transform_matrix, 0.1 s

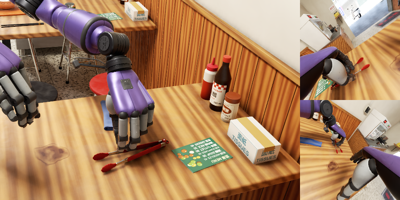R 759 -87 216, 0 0 -100, 100 0 0, 168, tips 26 -18 216, 37 182 218, 7 183 219, -22 184 213, -49 181 180. L 1059 109 52, 8 -8 -99, -75 65 -11, 17, tips 26 -60 218, 41 -104 219, 11 -103 219, -17 -70 116, -38 -68 104. Camera 1494 -810 856, -30 80 -53, 91 40 8
right matrix: 0.001 1.000 -0.001 0.759 1.000 -0.001 0.001 -0.087 0.001 -0.001 -1.000 0.216; gripper: 0.168; thumb: 0.026 -0.018 0.216; index: 0.037 0.182 0.218; middle: 0.007 0.183 0.219; ring: -0.022 0.184 0.213; little: -0.049 0.181 0.180
left matrix: -0.654 -0.752 0.081 1.059 -0.756 0.649 -0.081 0.109 0.009 -0.115 -0.993 0.052; gripper: 0.017; thumb: 0.026 -0.060 0.218; index: 0.041 -0.104 0.219; middle: 0.011 -0.103 0.219; ring: -0.017 -0.070 0.116; little: -0.038 -0.068 0.104

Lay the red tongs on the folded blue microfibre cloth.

right matrix: 0.001 1.000 -0.001 0.759 1.000 -0.001 0.001 -0.087 0.001 -0.001 -1.000 0.217
left matrix: -0.651 -0.753 0.090 1.060 -0.759 0.646 -0.083 0.110 0.004 -0.122 -0.992 0.036; thumb: 0.027 -0.060 0.218; ring: -0.017 -0.071 0.115; little: -0.037 -0.068 0.104
